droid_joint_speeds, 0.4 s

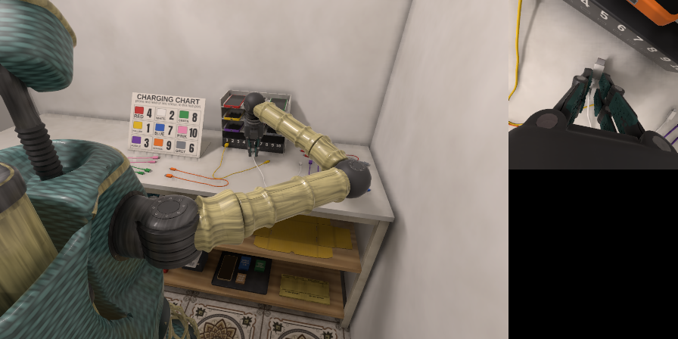R joints 87 59 104 109 86 95 -141, 731 -304 812, 15 2 -99, 18 -98 1, 15. Torso joints 408. Base. Camera -329 -453 1392, 84 11 -54, 15 -99 3

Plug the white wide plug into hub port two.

[0.02, -0.34, -0.01, -0.07, -0.08, 0.03, 0.42, 0.95, -0.007, 0.000, 0.000, 0.000]
